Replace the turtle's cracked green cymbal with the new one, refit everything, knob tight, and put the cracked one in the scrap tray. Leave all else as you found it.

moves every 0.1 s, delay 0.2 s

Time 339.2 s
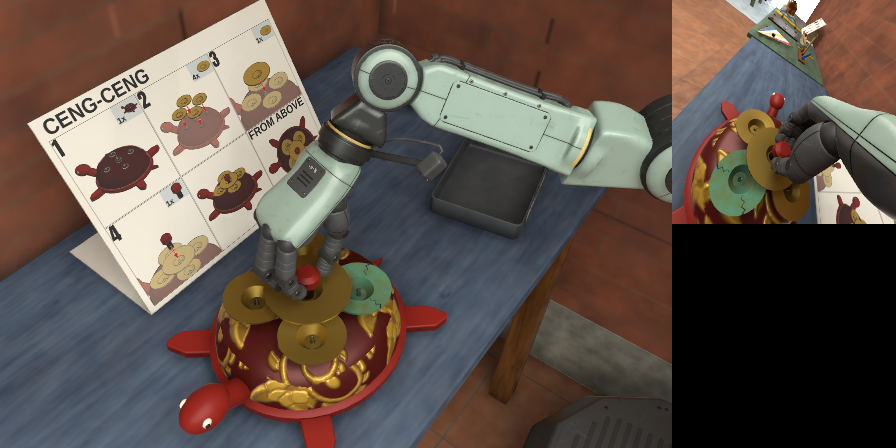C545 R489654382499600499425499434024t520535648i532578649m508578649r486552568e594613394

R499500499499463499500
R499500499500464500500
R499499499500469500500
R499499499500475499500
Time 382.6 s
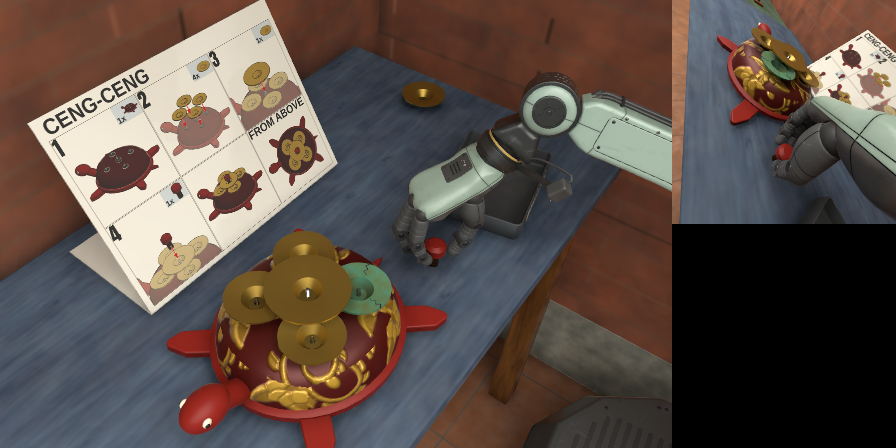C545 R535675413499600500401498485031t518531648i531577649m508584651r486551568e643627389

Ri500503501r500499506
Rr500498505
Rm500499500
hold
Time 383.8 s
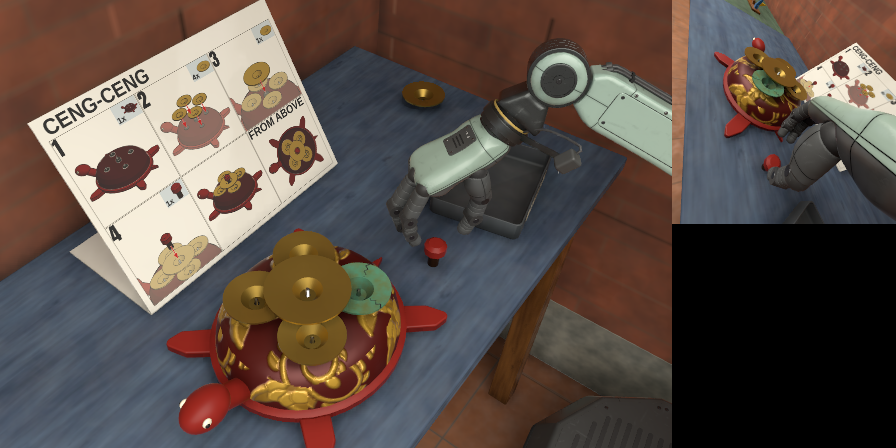C545 R534661411498600500401498485059t519517648i531595650m508595650r486548579e641627390

R468479479t500488500i500511500m500511500
R466484478t500488500i500511500m500511500
R466487477500500501500t500488500i500511500m500511500
R466491477t500489500i500511500m500511500
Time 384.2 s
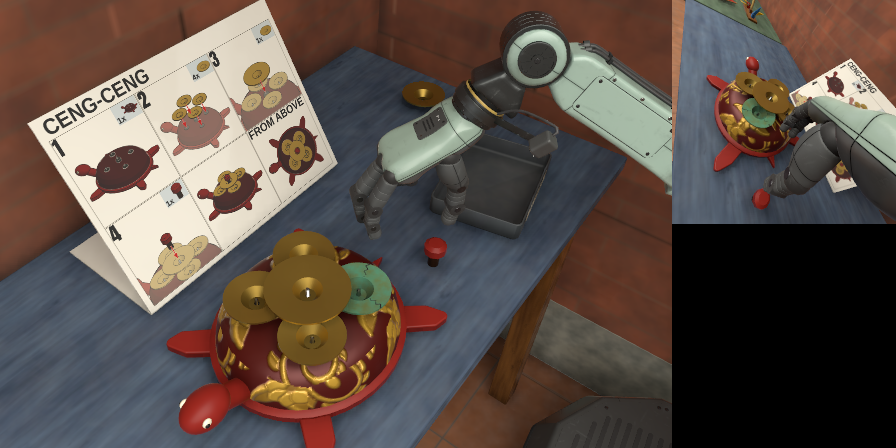C545 R521650403498600499401498485087t519503648i531609650m509609650r486548579e629626392

R466494476t501489499i499510500m500511500
R465497476i499507499
R463500477
R463505476i500501500
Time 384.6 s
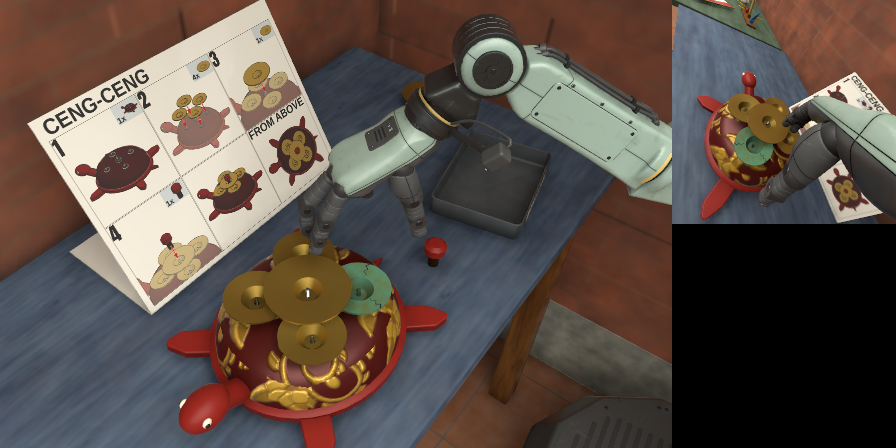C545 R506647392498600500401498485115t519489648i531624650m509623650r486548579e616623392

R466509477500500502500
R478514485
R490516494
R498511499
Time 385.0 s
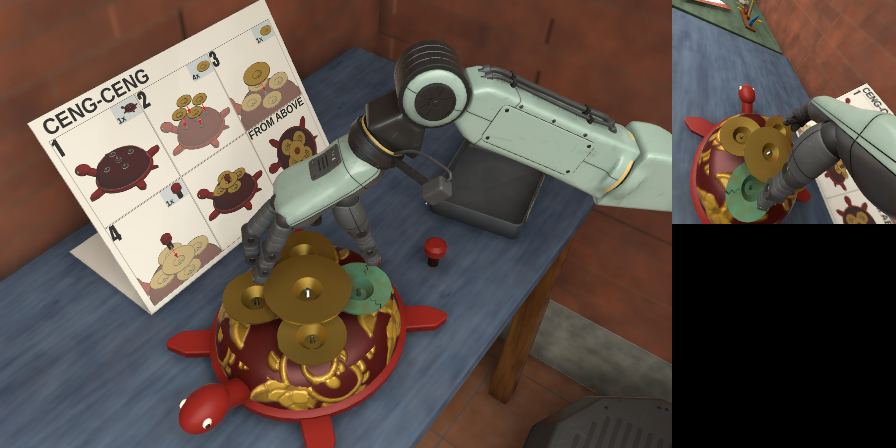C545 R491649382498600500401498485115t520487647i531626649m509625650r486548579e604618389

hold
hold
hold
R500506501
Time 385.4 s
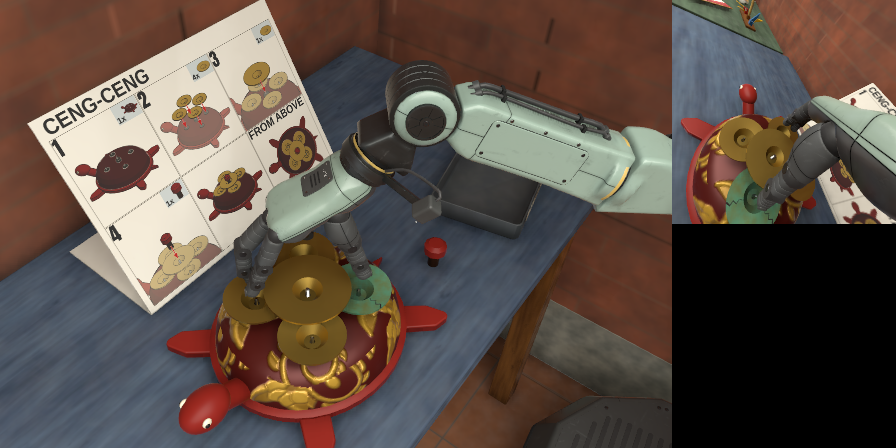C545 R490653381497600499401497485115t520487647i530625649m509625650r486548579e603618389

R500511501
R501513501
R500511501
R500507501
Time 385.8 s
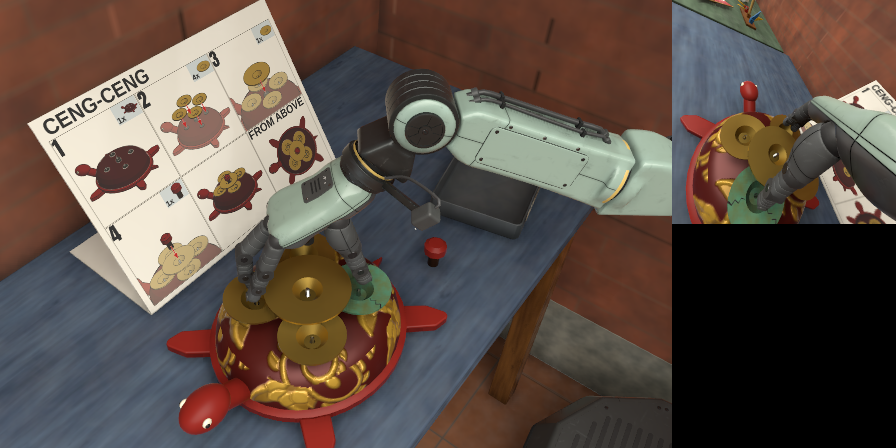C545 R490656382497600499401497485115t520487647i530625649m509625650r486548579e604618389

hold
hold
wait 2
R500499500
hold
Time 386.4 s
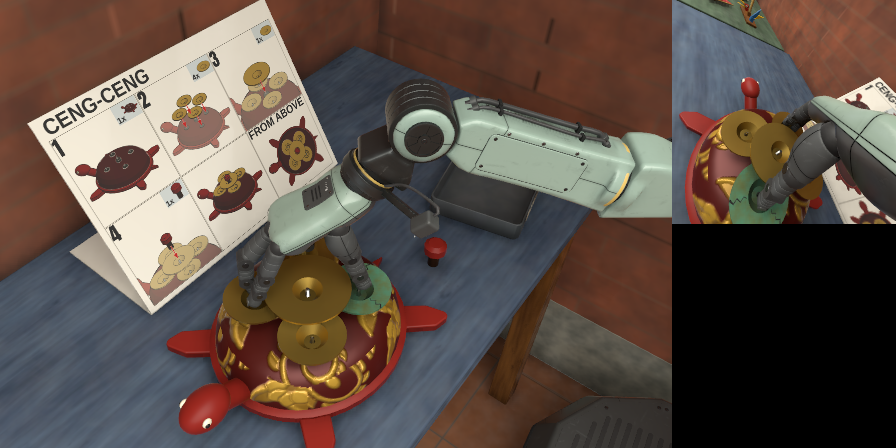C545 R490659382497600499401497485115t520487647i530625649m509625650r486548579e604618389

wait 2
Rt500504501i500497501m500496500
Rt500507501i500493501m500493500
Rt500509501i500490501m500490500
Rt499507500i500491500m500495500
Rt499501500i500503500m500499500
Rt500513502i500496501m500494500r500500499
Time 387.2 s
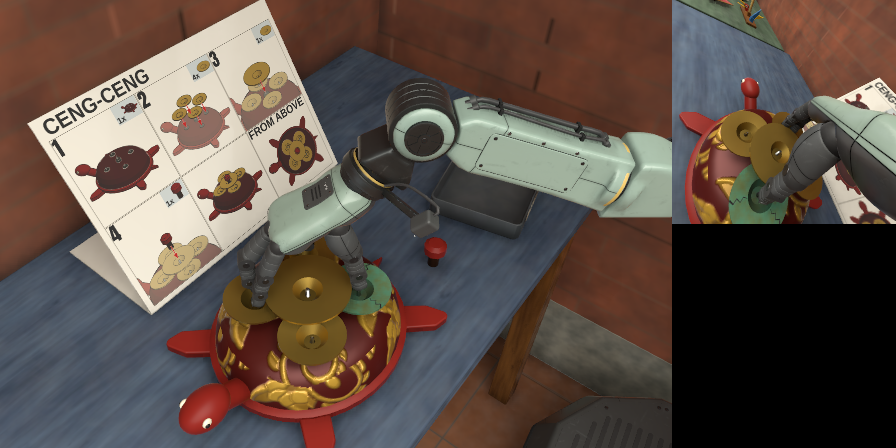C545 R490659382497600499401496485107t520493649i530619650m509619650r486548579e604618389

R501499500t501527503i499489502m499488500r500500497
Rt502537502i499482502m499482500r500500496
Rm499482500
Rt501536500i499482502m500481499r500500497
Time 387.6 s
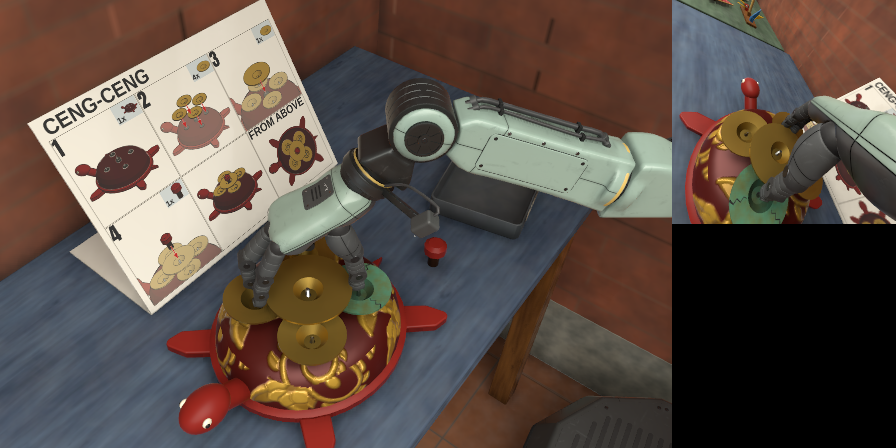C545 R490659382497600500401497485104t520496649i530618650m509618650r486548578e604618389

Rr500500497
Rr500500497
Rr500501497
Rr500501497
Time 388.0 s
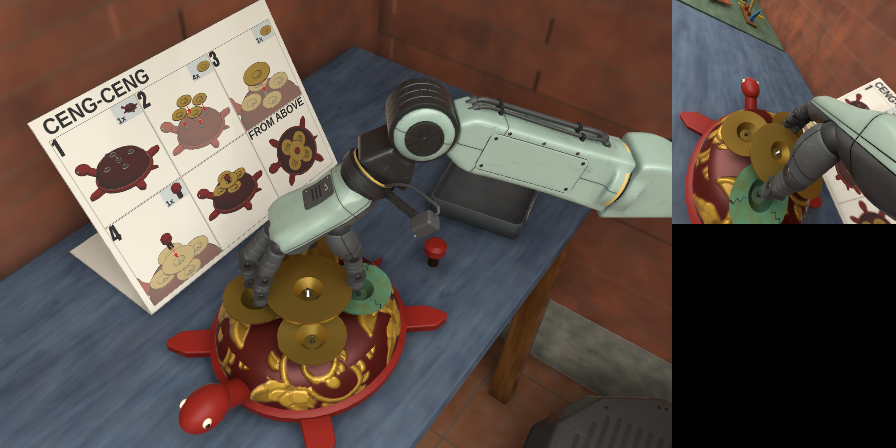C545 R490659382497600500401497485102t520496649i530618650m508617650r486548574e604618389

hold
Rt500518502i500492502m500491501r500500499
Rt501500500i500499500m500499500r500499502
Rt500499500i500501500m500501500
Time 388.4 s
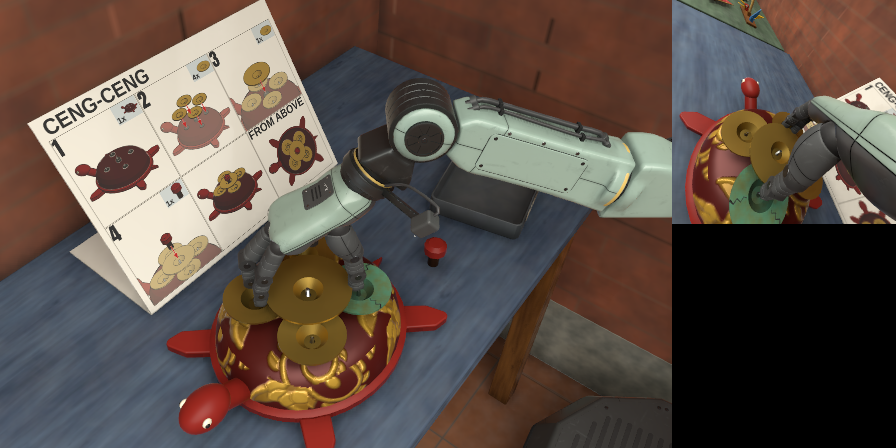C545 R490659382497600500401497485103t520496649i530618650m508618650r486549570e604618389

hold
Rt500500501i500501500m500501500
Ri500501500m500501500
Rt500496499i500503500m500505500
Rt500494498i500505499m500508500r500500503
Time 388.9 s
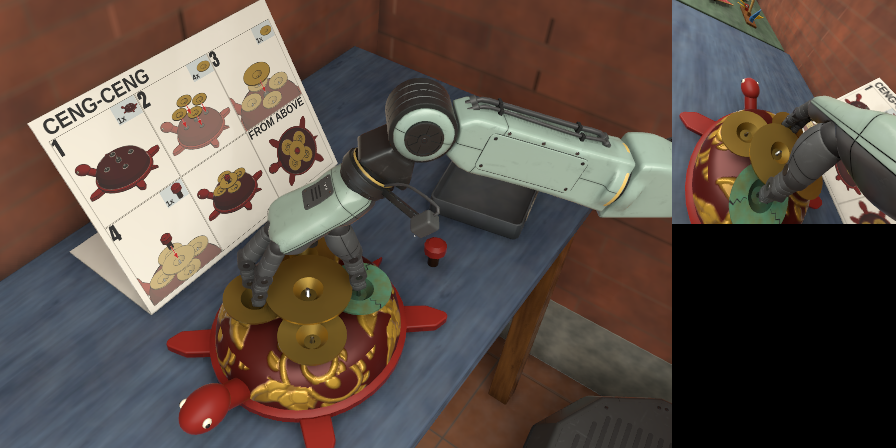C545 R490659382497600499401497485108t520493649i530620650m508619650r486548572e604618389

Rt500493498m500506500r500500505
Rt500496499m500502500r500500506
Rt500499500
hold
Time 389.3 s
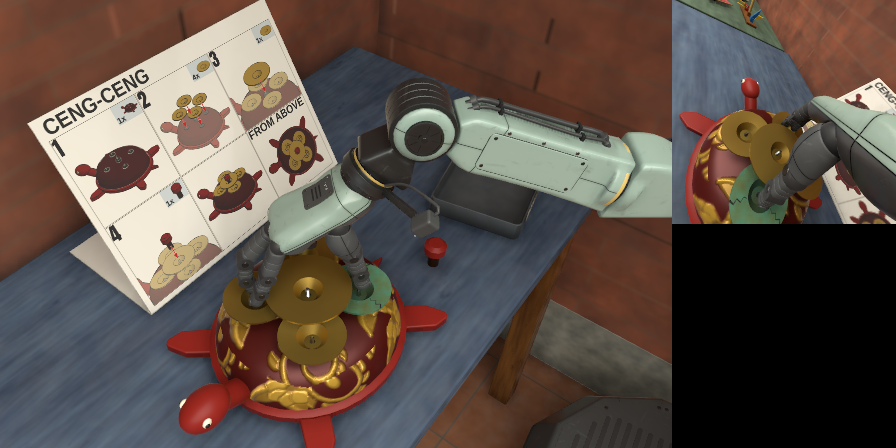C545 R490658382497600499401497485115t520487647i530623650m508626650r486548576e604618389

Rr500500501
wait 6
Rt500503501i500498500m500496500
Rt500507501i500494500m500492500
Rt500510501i501492499m500490500
R501500500t500506500i501504499m500494500
Rt499500500m500499500
